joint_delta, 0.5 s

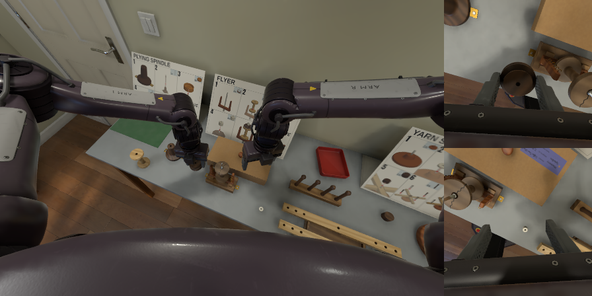R joints 98 32 -110 113 -73 0 154, 408 -104 212, 0 0 -100, 26 -96 0, 82. L joints 93 30 -120 102 -62 -3 155, 437 125 137, 0 0 -100, -10 -99 0, 52. Torso joints 852. Base. Head 3 57. Camera 127 3 749, 53 3 -84, 5 -100 0

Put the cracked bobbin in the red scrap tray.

R484296505358515534560500 L406577468422582454331490 T499 B500500500
